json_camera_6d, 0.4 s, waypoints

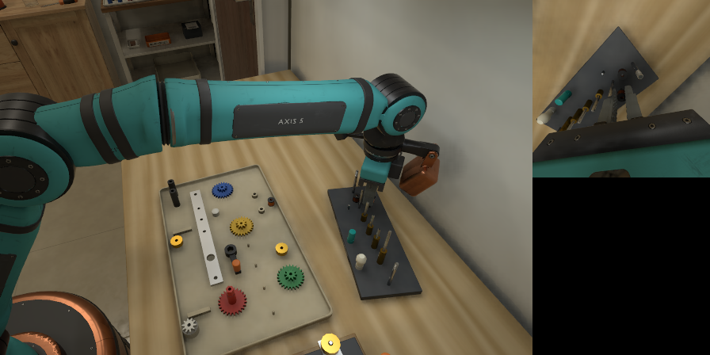R 221 40 725, 4 72 69, 41 -64 65, 15. Camera 1381, -4 -73 -69
{"arm": {"position": [0.221, 0.040, 0.725], "rotation": [-0.910, -0.259, 0.325, 0.413, -0.639, 0.649], "gripper": 0.015}}

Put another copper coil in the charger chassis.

{"arm": {"position": [0.223, 0.044, 0.730], "rotation": [-0.910, -0.258, 0.324, 0.412, -0.640, 0.649], "gripper": 0.000}}
